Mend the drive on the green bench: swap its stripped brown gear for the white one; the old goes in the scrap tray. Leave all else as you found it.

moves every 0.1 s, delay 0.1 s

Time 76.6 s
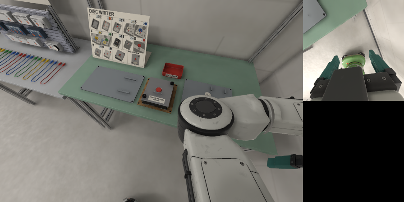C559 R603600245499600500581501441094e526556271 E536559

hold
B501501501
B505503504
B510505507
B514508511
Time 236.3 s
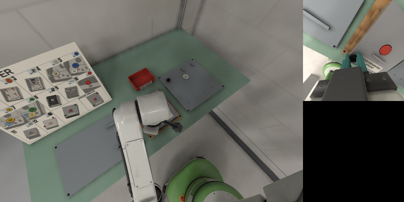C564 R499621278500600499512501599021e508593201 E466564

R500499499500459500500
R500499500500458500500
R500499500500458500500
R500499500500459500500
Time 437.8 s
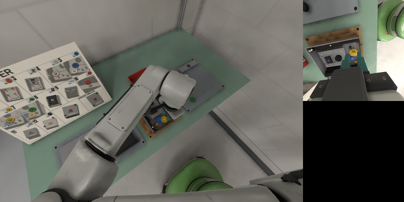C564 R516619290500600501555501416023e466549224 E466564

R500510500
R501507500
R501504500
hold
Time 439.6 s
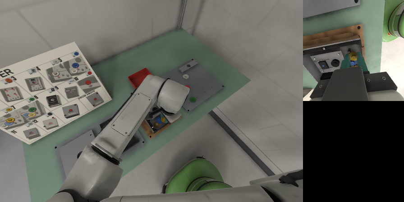C564 R515627289499600500555501416023e467553224 E466564

R500501500
R500501500
R500502499
hold
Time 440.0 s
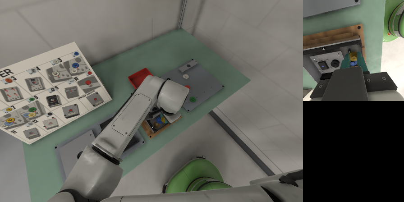C564 R515628289500600500555501416023e468553224 E466564

hold
hold
R500500500500500500494
hold
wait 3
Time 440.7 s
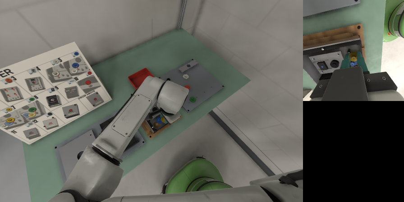C564 R515628289500600500555501416022e468553223 E466564

R500499500500500500494
hold
R500500500500500500496
hold
R500500500500500500496
R500500500500500500504
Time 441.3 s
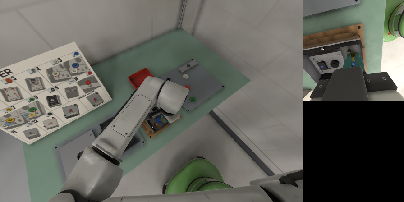C564 R515628289500600500555501416012e468553223 E466564

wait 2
R500499500
R500498500
R500498500
R500498500
R500497500
R500497500
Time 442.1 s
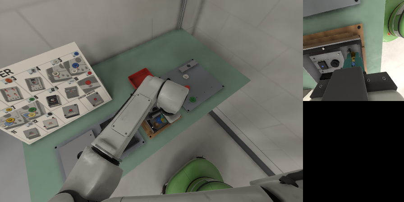C564 R515628289500600500555501416012e468553223 E466564

R500497500
hold
R500498500
R500497500
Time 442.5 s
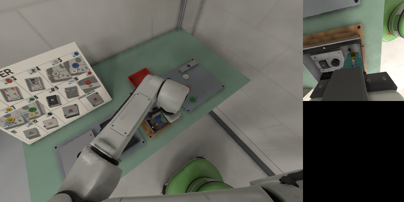C564 R515627289500600500555500416012e467552223 E466564

R500497500
R500497500
R500496500
R500495500
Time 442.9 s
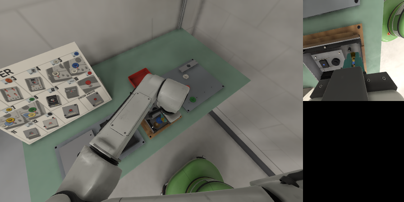C564 R515626289500600500555501416012e467552223 E466564

R501494500
R501494501
R500494500
R500495500
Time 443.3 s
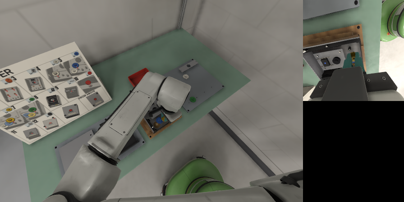C564 R515623289500600501555501416012e467551224 E466564

R500495500
R500495500
R500495500
hold
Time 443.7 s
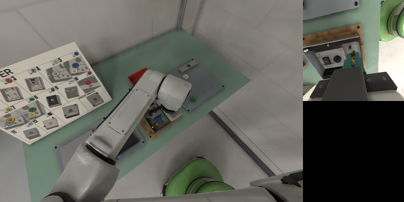C564 R515621289500600500555500416012e466550224 E466564

R500499500
hold
hold
R503496501
R506492503
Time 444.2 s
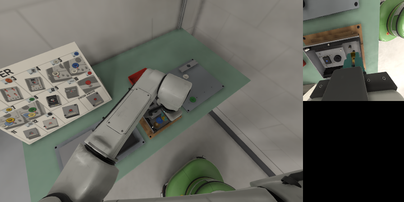C564 R515621289500600500555501416012e466549224 E466564

R511490507
R516490511
R523493516
R530497520
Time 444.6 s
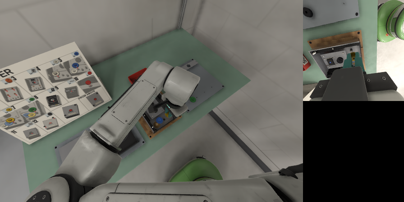C564 R520617293500600500555501416012e466550230 E466564

R535500524
R538500526
R540500528
R541501529
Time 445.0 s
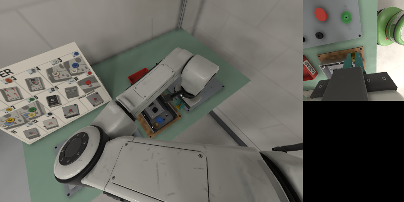C564 R535616303500600500555500416012e468557250 E466564

R542501529
R541500528
R540500526
R538500526
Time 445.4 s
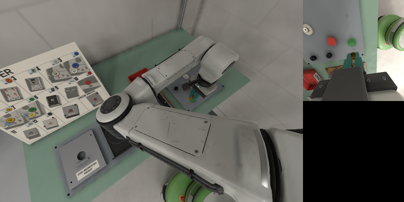C564 R552617315499600500555500416012e478564273 E466564

R536501524
R532504522
R523512516e519504520
R513519510
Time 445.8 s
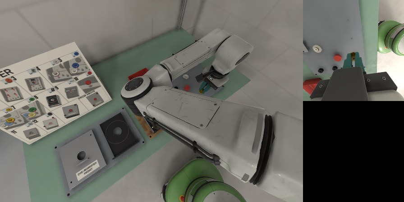C564 R566618324499600500555500416012e490567289 E466564

R506521504
R502519500
R500515499
R499511499
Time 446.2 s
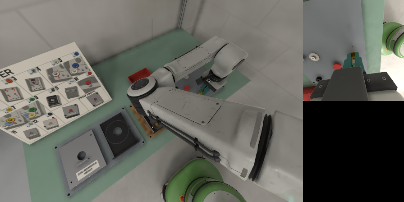C564 R569627326500600500555500416012e494570290 E466564

R500506500
hold
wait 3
R500500500
R500501500
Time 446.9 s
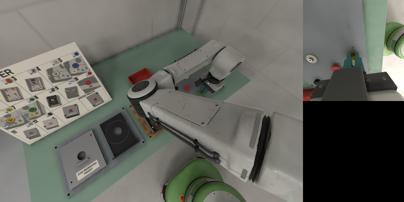C564 R568629326500600500555501416012e494572289 E466564

hold
R500501500
R500501500
hold
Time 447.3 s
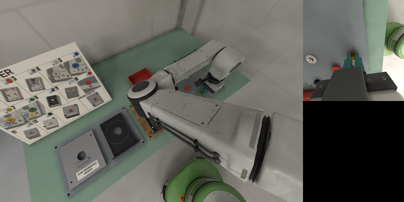C564 R568629326500600500555501416012e494572289 E466564

R500501500
R501502500
hold
R500501499
